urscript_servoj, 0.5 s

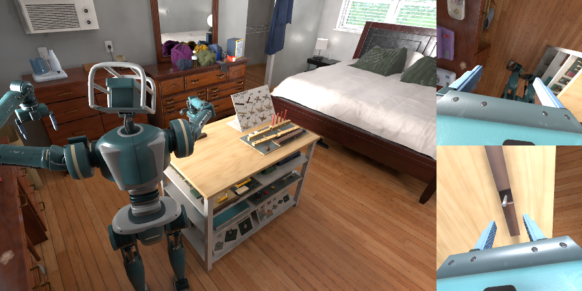R joints 90 44 -105 46 -79 79 -104, 583 -440 108, 0 0 -100, 96 27 0, 57. L joints 167 76 -131 112 -61 115 -121, 309 382 387, 0 0 -100, 39 -92 0, 110. Torso joints 378. Base. Camera -906 15 978, 76 -33 -55, -38 -92 3
servoj([1.5759, 0.7613, -1.8394, 0.8109, -1.3856, 1.3836, -1.8096]) # right
rq_move(122) # right
servoj([2.9077, 1.3223, -2.2880, 1.9539, -1.0713, 2.0136, -2.1081]) # left
rq_move(0) # left
set_torso([0.378])
set_base([0.000, 0.000, 0.0000])

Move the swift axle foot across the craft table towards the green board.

servoj([1.4035, 0.6870, -1.8205, 0.6686, -1.3697, 1.2504, -1.8763]) # right
